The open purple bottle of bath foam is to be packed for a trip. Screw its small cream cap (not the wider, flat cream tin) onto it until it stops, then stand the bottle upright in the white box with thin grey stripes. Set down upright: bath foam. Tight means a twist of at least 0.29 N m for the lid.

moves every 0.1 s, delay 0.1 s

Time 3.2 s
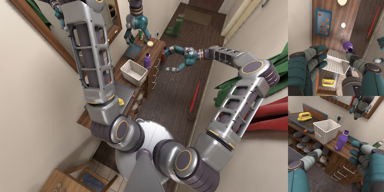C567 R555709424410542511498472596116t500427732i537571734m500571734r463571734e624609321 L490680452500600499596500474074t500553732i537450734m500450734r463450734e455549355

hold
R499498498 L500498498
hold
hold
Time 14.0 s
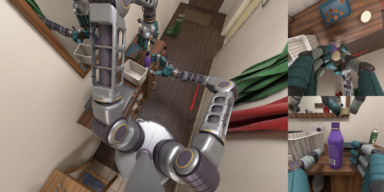C567 R517735439409499542542500591116t500427732i537571734m500571734r463571734e621657325 L511692450501600501574499567033t500532732i537477734m500471735r463476734e475551357

R491497503 L500498482499490501500t500495499r500501500
R493497502 L500499486499490501500t500496499i500501500m500506498
R496498501 L499498490499491500500t500497499i500500499m500505498r500500499
R497498501 L499497493499493500500i500499500r500499500e509501501
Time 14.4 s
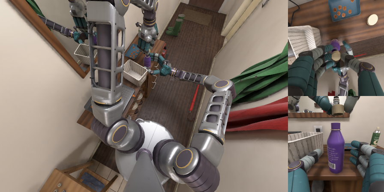C567 R512735441409499542542500591116t500427732i537571734m500571734r463571734e619658326 L511693443501600501563499578033t500532732i537476735m500471735r463476734e475547353

Lt500498499m500504499
Lt500497499m500505499
Lt500496499
Li500501500m500506498r500501500
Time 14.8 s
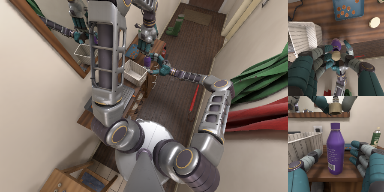C567 R512735441409499542542500591116t500427732i537571734m500571734r463571734e618658327 L510693442501600500558499582033t500533732i537476734m500471735r463475734e477547352

L500498498
hold
hold
R501497498 Lt500497499i500499500m500505499r500499500
hold
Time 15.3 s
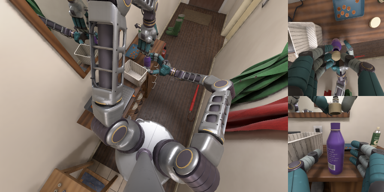C567 R512735441409499542542500591116t500427732i537571734m500571734r463571734e618658326 L510693442501600500558500582033t500532732i537476734m500471735r463476734e477547352

Lm500504499
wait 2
R499498499t500506500i500494500m500494500r500494500 L500499498m500505498
R498498499t500511500i500489500m500489500r500489500 L500501498e509504503
R498498499t500512500i500488500m500488500r500488500 L500502499
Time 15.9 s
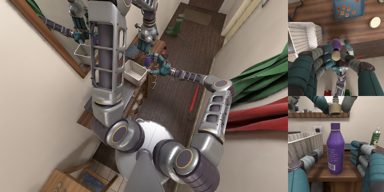C567 R512735441409499542542500591114t500428732i537570734m500570734r463570734e619658326 L510693442501600500558500582033t500532732i537475734m500471735r463475734e477547352

R499499498t500512500i500488500m500488500r500488500 L500502499t500496499m500506499e512505503
R499499498t500512500i500488500m500488500r500488500 L499502499i500501500r500501500
Rt500512500i500488500m500488500r500488500 L500502498e512505503
Rt500512500i500488500m500488500r500488500 L499502498m500506498
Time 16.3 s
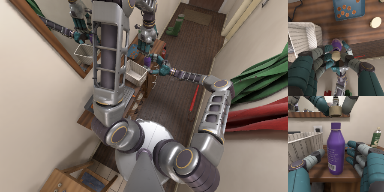C567 R511735441409499542542500591085t500442732i537555734m500555734r463555734e618658326 L510695442501600500558500582033t500532732i537476734m500471735r463475734e480547352

Rt500512500i500489500m500489500r500489500 L500502498e511505503
Rt500506499i500497500m500497500r500497500 L500502498t500497499i500499500m500505498r500499500
Rt500512497i500495499m500495499r500495499 L501502499
Rt500521494i500491498m500491498r500491498 L500502499t500498499m500504499
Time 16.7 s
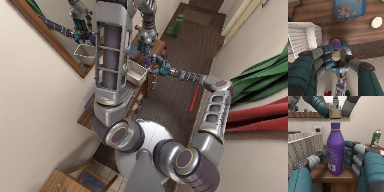C567 R511735441409499542542500591063t500453732i537544735m500544735r463544735e618658326 L510696442501600500558500582033t500532732i537476734m500471735r463476734e483548351

Rt500522493i500489497m500489497r500489497 L499501499t500497499
Rt500523494i500486497m500486497r500486497 L500501498t500496499m500506499
L500500498t500495499i500501500m500507498r500501500
hold
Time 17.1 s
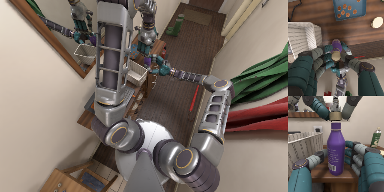C567 R511735441409499542542500591060t500455731i537543734m500543734r463543734e618658326 L509698442501600500558500582033t500532732i537475734m500471735r463475734e483548352

L500498499m500506498
Lt500496499
Lt500497499m500505498
Lt500498499i500499500r500499500
L500498499499500501500m500504499
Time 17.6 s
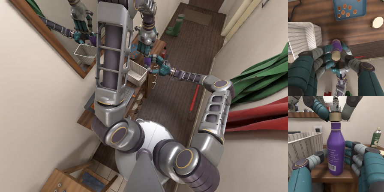C567 R511735441409499542542500591059t500455731i537543734m500543734r463543734e618658326 L509698442501600500558500582033t500532732i537476734m500471735r463476734e483548352

L500499500498500501500
L500500501t500496499m500505499
L500501500t500494498i500501499m500507498r500501499
L500501499
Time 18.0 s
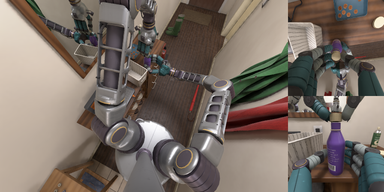C567 R511735441409499542542500591059t500455731i537543734m500543734r463543734e618658326 L509699443500600498558502582033t500533732i537475734m500471735r463475734e484550354

L501502498r500501500
L501503498t500494499i500501500m500508498r500501500
L500503499t500493498i500502500r500502500
L500503499m500509497
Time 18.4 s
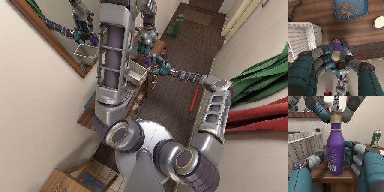C567 R511735441409499542542500591059t500455731i537543734m500543734r463543734e618658326 L509700443500600498558502582032t500532732i537477734m500471735r463476734e484551354

L500501499m500508498r500501500
L500500499t500496499i500499500m500507498r500499500
Lt500497499
Lt500498500i500498501m500506498r500498501
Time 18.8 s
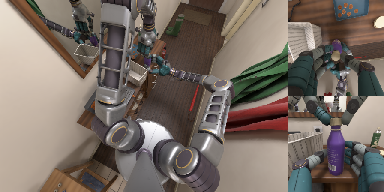C567 R511735441409499542542500591059t500455731i537543734m500543734r463543734e618658326 L509702443500600498558502582032t500531732i537478733m500471736r463478734e485551355

Li500498501
L500498498500501500500
L500498498500508500500t500498499r500499500
L500498499500515500500i500499500m500505499
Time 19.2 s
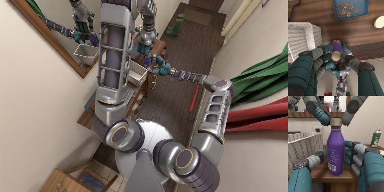C567 R511735441409499542542500591059t500455731i537543734m500543734r463543734e618658326 L509702443500600498558502581033t500532732i537476734m500471735r463476734e485551355

L501498499500519500500m500504499
L501499499500519500500
L501499498501519500500t500496499m500506498
L500498498501518500500t500495499i500501500r500501500
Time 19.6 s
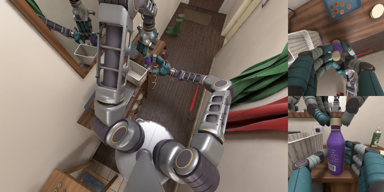C567 R511735441409499542542500591059t500455731i537543734m500543734r463542734e618658326 L509702443499600498577502564033t500533732i537475734m500471735r463475734e482552356

L500498498500518500500
L500498498500519500500
L500498499500519500500
R501498499 L500498498500517500500t500497499
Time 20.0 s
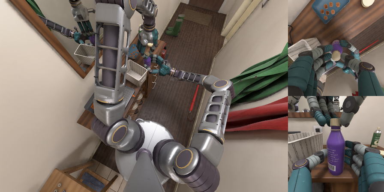C567 R511735441409499542542500591059t500455731i537543734m500543734r463542734e618658326 L509702443498600499591502540033t500532732i537476734m500471735r463476734e480551356

L500498498500511500500i500499500m500505499r500499500
Lt500498499
Lm500504499
hold
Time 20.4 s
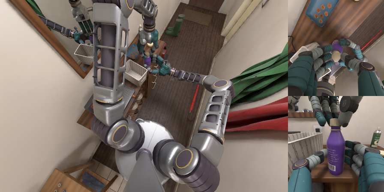C567 R511735441409499542542500591059t500455731i537543734m500542734r463542734e618658327 L509702443498600499597502524033t500532732i537476734m500471736r463476734e478551356

Lt500495499m500506498
L500498498500501500500t500494499i500501500r500501500
L501498498500502500500
L501498498500503500500
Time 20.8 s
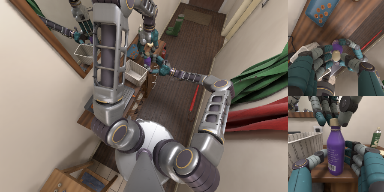C567 R511735441409499542542500591059t500455731i537542734m500542734r463542734e618658327 L509702443498600499597502523032t500532732i537476734m500471735r463476734e478551356

L501499499500504500500t500496499
L500500499500505500500t500497499m500505498r500499500
L500500498500505500500t500498499i500499500
L500499498500505500500m500505499
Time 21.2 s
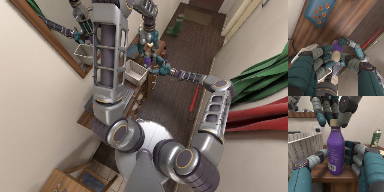C567 R511735441409499542542500591059t500455731i537542734m500542734r463542734e618658327 L509702443498600499599502517033t500532732i537476734m500471735r463476734e477552357

L501499498500504500500m500504499
L501498499500502500500m500505499
Lt500496499
Lt500495499i500501500m500506499r500501500
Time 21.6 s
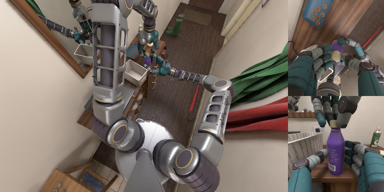C567 R511735441410499543543500591059t500455731i537543734m500542734r463542734e618658327 L510703443498600499599502512033t500533732i537475734m500471735r463475734e477552357

L500498498m500506498
L500498498500502500500
L500499498500509500500t500497499m500505498
L500499499500515500500i500499500r500499500
L500499499500519500500t500498499
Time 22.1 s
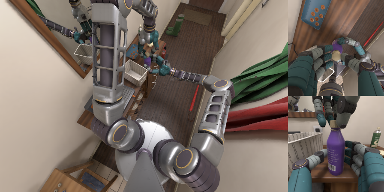C567 R511735441410499543543500591059t500455732i537542734m500542734r463542734e618658327 L510703443498600499600502504033t500532732i537476734m500471735r463476734e476552357

L500499498500520500500m500504499
L500499498500519500500t500497499e492505506
L501499498500519500500t500495499i500501500m500505499r500501500
L500499499500519500500t500493498i500502499m500506498r500502499
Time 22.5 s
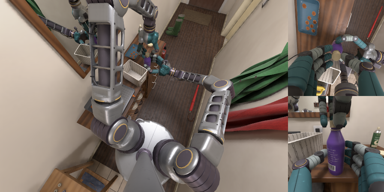C567 R511735441410499543543500590059t500455732i537542734m500542734r463542734e618658327 L510703443497600499597502476033t500533732i537475734m500472735r463475734e473552358

L500499499500519500500m500507498
L500498499500519500500
L500499498500519500500
L501499498500519500500
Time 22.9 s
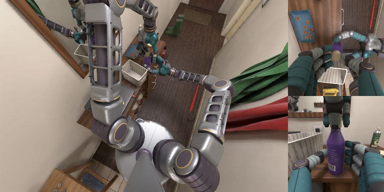C567 R511735441410499543543500590059t500455732i537542734m500542734r463542734e618658327 L510703443497600500586503449032t500532732i537477734m500472735r463477733e470553359

L501498498500519500500
L500498499500519500500
L499499499500519499500
L500499498500519499500
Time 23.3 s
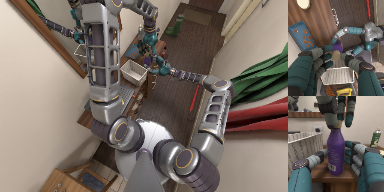C567 R511735441410499543543500590059t500455732i537542734m500542734r463542734e618658327 L510703442497600501568503427032t500532732i537477734m500472735r463477733e468553359

L500498498500519500500
L501498498500519500500
L501499499500519500500
L500499499500519500500
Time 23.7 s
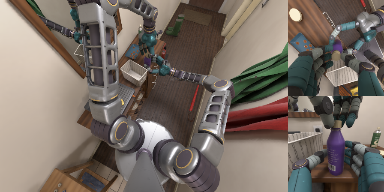C567 R511735441410499543543500590059t500455732i537542734m500542734r463542734e618658326 L510703442498600502544502410032t500532732i537477734m500472735r463477733e464553360

L500498499500519500500
L500498499500519500500e492508507
L500498499500519500500
L500498498500519500500
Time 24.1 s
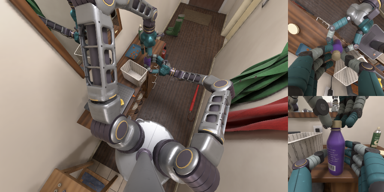C567 R511735441410499543543500590059t500455732i537543734m500542734r463542734e618658327 L510703442498600502517502401032t500532732i537477734m500472735r463477733e461554361

L501498498500519500500
L501498498500519500500
L500498499500519500500
L500498499500519500500
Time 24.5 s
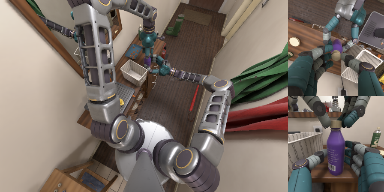C567 R511735441410499543543500590059t500455732i537542734m500542734r463542734e618658326 L510703442499600503488502401032t500532732i537477734m500471735r463477733e458555361

L500498499500519500500
L500498499500519500500
L501498499500519500500
L501499499500518500500
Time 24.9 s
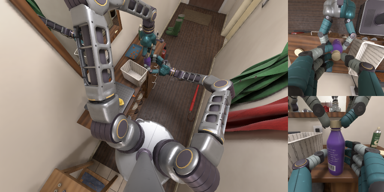C567 R511735441410499543543500590059t500455732i537543734m500542734r463542734e618658326 L510703442500600503460502408032t500532732i537477734m500471735r463477733e455556362

L500498499500517500500
L500498498500511500500
hold
hold
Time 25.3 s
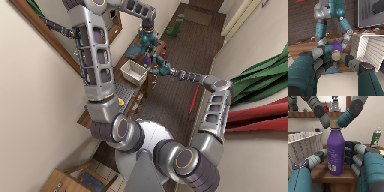C567 R511735441410499543543500590059t500455732i537543734m500542734r463542734e618658326 L510703442500600503442502419032t500532732i537477734m500471735r463477733e453557363

hold
L501498499500508500500
L501498499500516500500
L500498499500520500500
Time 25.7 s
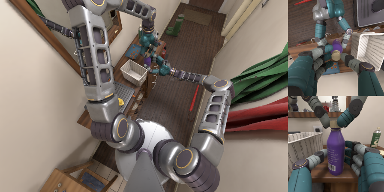C567 R511735441410499543543500590059t500455732i537543734m500542734r463542734e618658326 L510703442500600503436502423032t500532732i537477734m500472735r463477733e452557363

L500498498500520500500
L500499498500519501500
L500499498500519501500
L500498499500519500500e494510507
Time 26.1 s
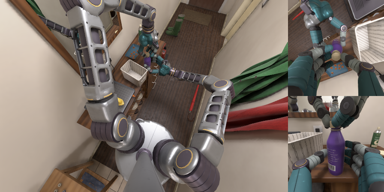C567 R511735441410499543543500590059t500455732i537543734m500542734r463542734e618658326 L510703442501600502417502445032t500532732i537477734m500471735r463477733e450559364

L500498499500519500500
L500499499500519500500
L500499498500519500500
L500498499500519500500
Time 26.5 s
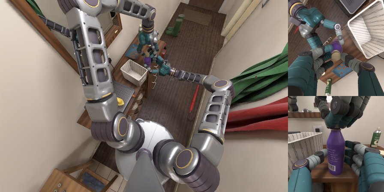C567 R511735441410499543543500590059t500455732i537543734m500542734r463542734e619658326 L510703442501600502404502471032t500532732i537477734m500471735r463477733e447561365

L500498499500519500500
L500499499500519500500
L501498499500519500500
L501498499500519501500
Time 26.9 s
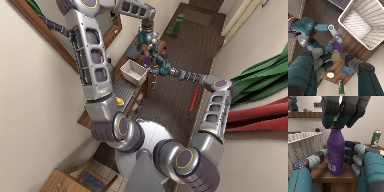C567 R511735441410499543543500590059t500455732i537543734m500542734r463542734e618658326 L510703442502600501400502499032t500532732i537477734m500471735r463477733e445562366

L501498499500519501500
L501498498500519500500
L500498498500519500500e494510506
L500498499501519500500
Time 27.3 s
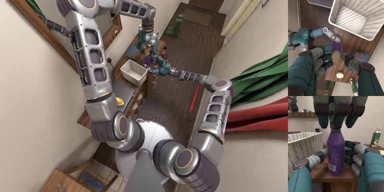C567 R511735441410499543543501590059t500455732i537543734m500542734r463542734e618658326 L510703442502600500404502528032t500532732i537477734m500471735r463477733e443564367

L500498499501518500500
L501498498500518500500
L501498498500519500500
L501498499500519500500
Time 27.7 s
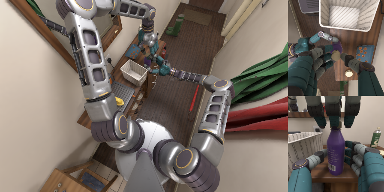C567 R511735441410499543543500590059t500455732i537542734m500542734r463542734e618658326 L510703442502600500415502553032t500532732i537477734m500471735r463477733e440566368

L500498499500518500500
L500498498500511500500
Lt500495499
hold
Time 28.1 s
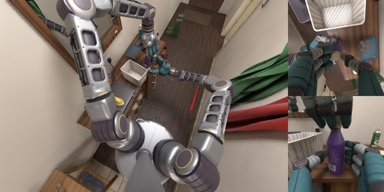C567 R511735441410499543543500590059t500455732i537542734m500542734r463542734e619658326 L509704442502600499428502570032t500532732i537477734m500471735r463477733e439568369

hold
L501498499501508501500t500496499
L501498499501516501500m500507498r500499500
L501498498500519500500t500497499i500499500m500506498
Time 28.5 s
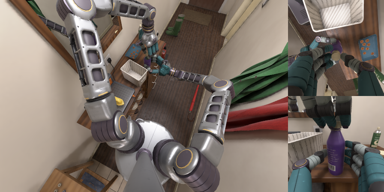C567 R511735441410499543543500590059t500455732i537542734m500542734r463542734e618658326 L510704442502600500434501575032t500532732i537477734m500471735r463477733e439568369

L500498498500519500500
L500498499500518500500
L500498499500518500500t500496499m500507498
L501498499500519500500t500495498i500501500r500501500e496512507
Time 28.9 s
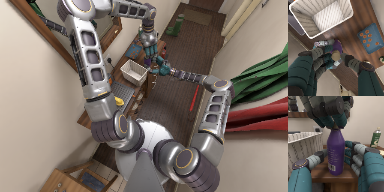C567 R511735441410499543543500590059t500454732i537542734m500542734r463542734e619658326 L510703442502600499457502590033t500532732i537476734m500471735r463476734e438570370

R500498498500500500500 L501499499500519500500t500494498m500508498
L500499498500519500500
L500499498500518500500m500507498
L500499498500518500500
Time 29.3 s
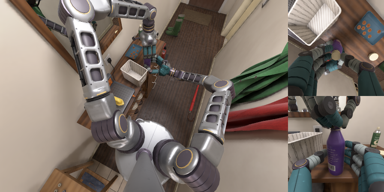C567 R511735441410499543543500590059t500454732i537542734m500542734r463542734e619658326 L510704442501600498484502599032t500532732i537477734m500471735r463477733e436573371

L500498499500519500500
L501498499500519500500t500496499
L501498498501519500500
L500498498501519500500
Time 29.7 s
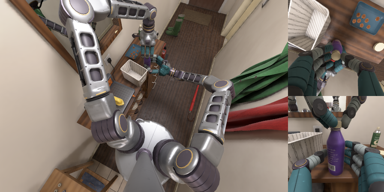C567 R511735441410499543543500590059t500454732i537542734m500542734r463542734e619658326 L510704442501600498511502599033t500532732i537477734m500471735r463477733e434575372

L499498498500519500500
L499498499500519500500
L500499499500517500500
L501499498500511500500
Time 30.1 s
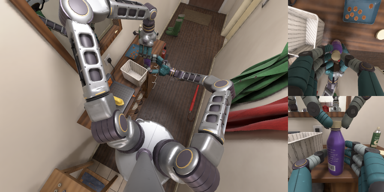C567 R511735441410499543543500590059t500454732i537542734m500542734r463542734e619658326 L509704442500600498538502592032t500532732i537477734m500471735r463477733e433577373

L501498498t500496499i500499500
L500498499
Lr500499500
Lt500497499m500505498
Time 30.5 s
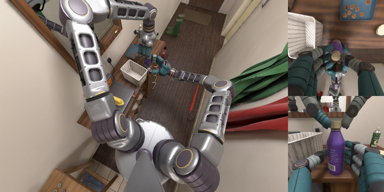C567 R511735441410499543543500590059t500454732i537542734m500542734r463542734e619658326 L510704442500600498544502590032t500532732i537476734m500471735r463477733e433577373

Lt500499500m500502500r500500501
Lt500501500m500499500r500500499
Lt500502500i500499500m500499500r500499500
Lt500502500i500498500m500498500r500498500
Lt500503500i500497500m500498500r500497500
Lt500505499i500492500m500495499r500492500
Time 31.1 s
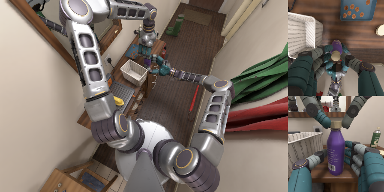C567 R511735441410499543543500590059t500454732i537542734m500542734r463542734e619658326 L509704442500600498544502590036t500533732i537475734m500469736r463476733e433577373

Lt500510500i500486501m500491500r500486501
Lt500511500i500485501m500490499r500485501
Lt500508500r500489501
Lt500504500
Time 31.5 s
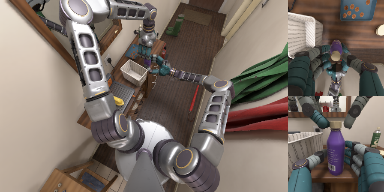C567 R511735441410499543543500590059t500454732i537542734m500542734r463542734e619658326 L509704442500600498544502590053t500542732i537463734m500461735r463463734e433577373

Li500498500
L501498498500498500500
L501498498500489501500e504504503
L501498499501477501500
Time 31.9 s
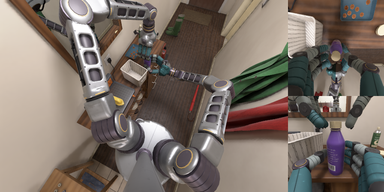C567 R511735441410499543543500590059t500454732i537542734m500542734r463542734e619658326 L510704442500600498543502590060t500546732i537458735m500457734r463458735e433577373

L501497499501463501500
L500497498501453501500
L500497498500449501500
L501497498500449501500e513495500
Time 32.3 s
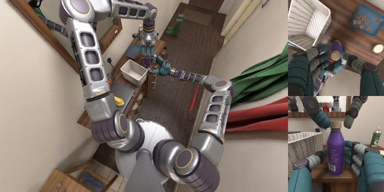C567 R511735441410499543543500590059t500454732i537542734m500542734r463542734e619658326 L509704442500600499494501600060t500546732i537457735m500457734r463458735e436574372

L501497499501449501500
L500498498501449502500
L500498498500449501500
R501498499 L501498498500449501500
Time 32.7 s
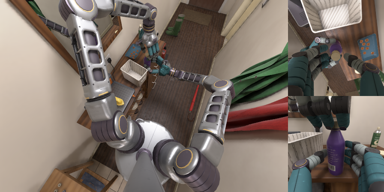C567 R511735441410499543543500590059t500454732i537542734m500542734r463542734e619658326 L509704442500600499426500568060t500546732i537457735m500457734r463458735e441569370

L500498498500450501500
L501498498501450501500e514496500
L501497498501449502500
L501498498500448502500
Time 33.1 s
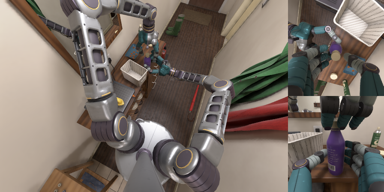C567 R511735441410499543543500590059t500454732i537542734m500542734r463542734e618658326 L509704442499600499400499498060t500546732i537457735m500457734r463457735e446564367

L501497499500447501500
L500498499500447501500
L501497499501447501500
L501497498501447501500e516497499
